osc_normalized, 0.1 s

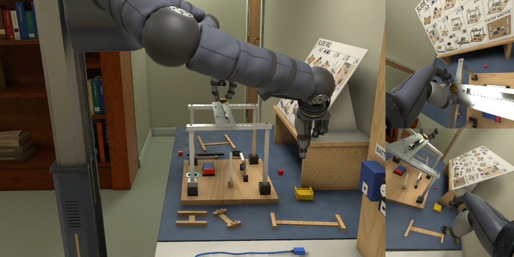R 529 -261 1035, 4 13 -99, 31 94 14, 44, tips 15 18 124, 24 76 125, 6 76 125, -10 40 66, -21 39 60. L 367 107 1084, 0 -1 -100, -84 -54 0, 31, tips 15 -24 124, 24 -70 126, 7 -70 126, -10 -40 66, -21 -39 60. Base. Camera 251 -1112 1362, 1 95 -30, 100 -2 -2

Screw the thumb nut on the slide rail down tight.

[0.000, 0.000, 0.000, 0.000, 0.000, 0.000, 0.09, 0.000, 0.000, 0.000, 0.000, 0.000, 0.000, 0.000, 0.000, 0.000, 0.000, 0.000, 0.000, 0.000, 0.000, 0.000, -0.002, 0.000, -0.013, -0.011, 0.003, 0.032, 0.36, 0.000, 0.000, 0.000, 0.000, 0.000, 0.000, 0.000, 0.000, 0.000, 0.000, 0.000, 0.000, 0.000, 0.000, 0.000, 0.000, 0.000, 0.000]
